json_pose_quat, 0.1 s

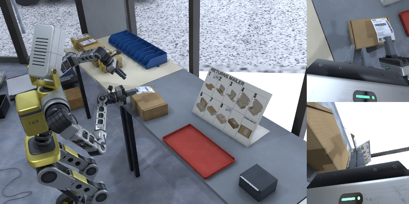R 517 57 958, 100 -1 0, 0 0 100, 0. L 494 191 1002, 55 -23 -80, -38 -92 0, 21. Base. Camera 38 -1446 1948, 30 77 -57, 91 -41 -7
{"right": {"position": [0.517, 0.057, 0.958], "rotation": [0.503, 0.502, 0.497, 0.497], "gripper": 0.000}, "left": {"position": [0.494, 0.191, 1.002], "rotation": [0.061, 0.932, -0.185, 0.307], "gripper": 0.021}, "base": [0.000, 0.000, 0.000]}

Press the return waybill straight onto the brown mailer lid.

{"right": {"position": [0.523, 0.055, 0.947]}, "left": {"position": [0.526, 0.181, 1.005], "rotation": [0.052, 0.942, -0.165, 0.287], "gripper": 0.020}}
